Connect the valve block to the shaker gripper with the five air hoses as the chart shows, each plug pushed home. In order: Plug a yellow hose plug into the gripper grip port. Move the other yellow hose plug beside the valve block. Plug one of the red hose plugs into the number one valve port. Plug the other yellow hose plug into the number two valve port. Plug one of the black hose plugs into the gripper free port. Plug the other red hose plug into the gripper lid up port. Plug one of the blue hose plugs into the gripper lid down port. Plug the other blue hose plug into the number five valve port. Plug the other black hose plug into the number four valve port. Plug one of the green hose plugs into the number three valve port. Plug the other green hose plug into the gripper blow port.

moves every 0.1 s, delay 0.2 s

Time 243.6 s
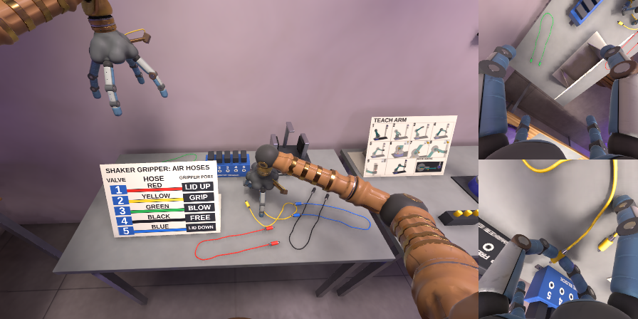C544 R525683397500596528400500500009t500486663i627500671m500515664r372500671e616622325 L411575411500600500600500503196t500610679i610500679m500390679r390500679e368533319

R500500501
R501500502
R501501502
R500501503
R500501503502500500500
R500501504
R501502505
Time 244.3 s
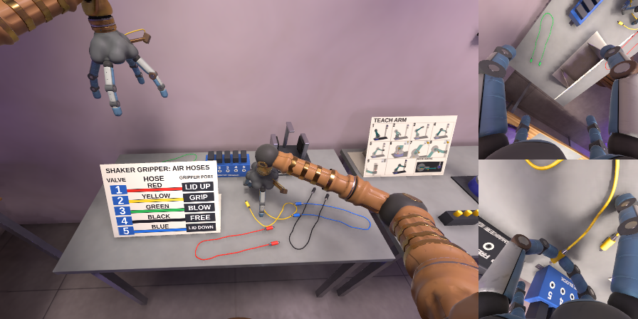C544 R525684399500596528400500500009t500486663i631500669m500515664r372500671e615622326 L411575411500600500600500503196t500610679i610500679m500390679r390500679e368533319

R501502505
R502501504503501500500
R502501504
R501501504
Ri493500504r501500501
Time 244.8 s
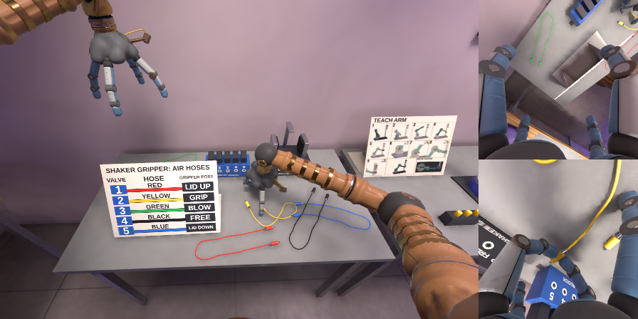C544 R525684400500596528400500500009t500486663i634500666m500515664r372500671e614622326 L411575411500600500600500503196t500610679i610500679m500390679r390500679e368533319

hold
hold
Ri495500503
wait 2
Ri496500503
R501501501
R501502502
R501502503503500500500
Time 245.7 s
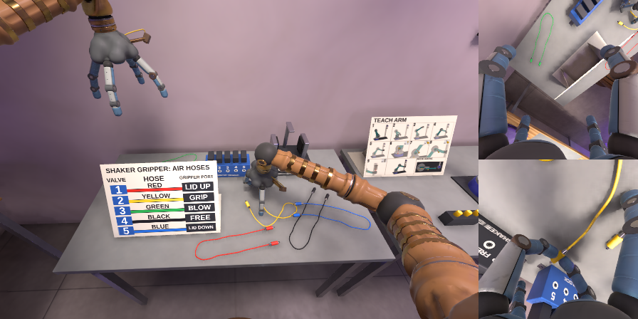C544 R525684401500596528400500501009t500486663i636500665m500515664r373500672e614621326 L411575411500600500600500503196t500610679i610500679m500390679r390500679e368533319

R501502504
R501503504
R501503504504500500500
R500503504i494500505
R500503505
